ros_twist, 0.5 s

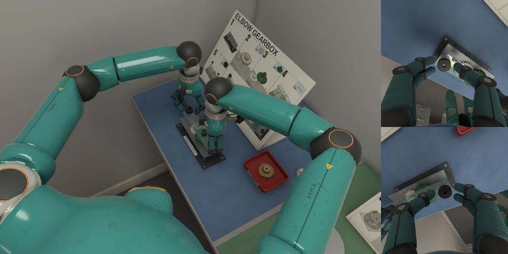R 465 -30 106, 0 2 -100, -89 -46 -1, 35, tips 0 -27 145, 12 26 147, -12 26 147. L 566 88 107, 0 1 -100, -17 -99 0, 35, tips 0 27 145, 12 -25 146, -12 -26 146. Base. Camera -32 -160 895, 54 22 -81, 37 -93 -1

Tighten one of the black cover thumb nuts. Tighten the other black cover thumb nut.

right_twist: {linear: {x: -0.003, y: 0.001, z: 0.001}, angular: {x: 0.00, y: -0.04, z: 2.03}}
right_gripper: {position: 0.035}
right_thumb: {thumb_x: 0.000, thumb_y: 0.000, thumb_z: 0.000}
right_index: {index_x: 0.000, index_y: 0.000, index_z: 0.000}
right_middle: {middle_x: 0.000, middle_y: 0.000, middle_z: 0.000}
left_twist: {linear: {x: 0.003, y: 0.001, z: -0.001}, angular: {x: 0.01, y: -0.02, z: 2.02}}
left_gripper: {position: 0.035}
left_thumb: {thumb_x: 0.000, thumb_y: 0.000, thumb_z: 0.000}
left_index: {index_x: 0.000, index_y: 0.000, index_z: 0.000}
left_middle: {middle_x: 0.000, middle_y: 0.000, middle_z: 0.000}
cmd_vel: {linear: {x: 0.000, y: 0.000}, angular: {z: 0.000}}
